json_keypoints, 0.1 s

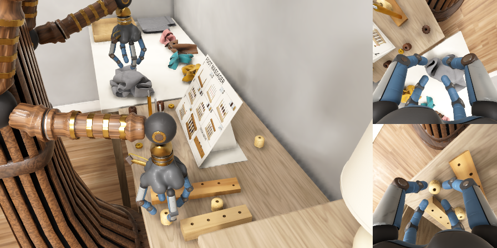R 296 -342 71, 0 0 -100, 100 9 0, 58, tips 0 -39 179, 39 0 179, 0 39 179, -40 0 179. L 306 406 215, 0 0 -100, -98 -21 0, 59, tips 0 39 179, 39 0 179, 0 -39 179, -39 0 179. Base. Camera 176 -1028 836, 22 80 -56, 96 -27 -2
{"right": {"points": [295.9, -342.1, 191.3, 256.8, -345.4, 71.3, 334.8, -338.5, 71.3], "thumb": [0.0, -38.8, 179.0], "index": [39.3, 0.1, 179.1], "middle": [-0.5, 39.0, 179.0], "ring": [-39.6, -0.1, 178.9]}, "left": {"points": [306.6, 406.0, 334.6, 267.8, 397.5, 214.7, 344.8, 414.2, 214.5], "thumb": [0.0, 39.1, 178.8], "index": [38.7, 0.0, 179.0], "middle": [0.0, -39.3, 179.0], "ring": [-39.0, 0.0, 179.0]}, "base": [0.0, 0.0, 0.000]}

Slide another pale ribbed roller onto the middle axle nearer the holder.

{"right": {"points": [295.0, -341.8, 180.1, 260.8, -345.0, 60.2, 328.9, -338.3, 60.1], "thumb": [0.0, -33.8, 179.0], "index": [34.3, 0.1, 179.1], "middle": [-0.5, 34.0, 179.0], "ring": [-34.6, -0.2, 178.9]}, "left": {"points": [306.5, 406.2, 334.6, 267.7, 397.5, 214.7, 344.8, 414.3, 214.5], "thumb": [0.0, 39.0, 179.5], "index": [38.8, 0.0, 179.3], "middle": [0.0, -38.9, 178.3], "ring": [-38.7, 0.0, 178.3]}, "base": [-0.1, 0.0, 0.000]}
